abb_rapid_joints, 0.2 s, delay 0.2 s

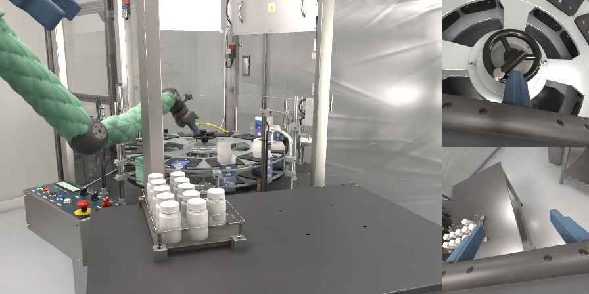R joints 4 48 16 143 -124 87 29, 586 -386 468, 72 23 -66, 17 -97 -15, 110. L joints 31 14 63 76 -3 -64 151, 674 951 101, 51 44 -74, 65 -76 0, 0. Torso joints 941. Camera 737 -814 422, 2 98 -22, 100 -2 0
T_ROB_R: MoveAbsJ [3.9,48.4,15.6,142.7,-123.6,87.3,28.9], vmax, fine, tool0;
T_ROB_R: g_MoveTo 110.0;
T_ROB_L: MoveAbsJ [31.5,14.5,63.4,75.6,-2.6,-64.1,151.0], vmax, fine, tool0;
T_ROB_L: g_MoveTo 0.0;
Set_torso [940.7];

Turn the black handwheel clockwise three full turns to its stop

T_ROB_L: MoveAbsJ [32.1,13.8,63.0,77.3,-3.9,-65.4,151.6], vmax, fine, tool0;
T_ROB_L: g_MoveTo 0.1;
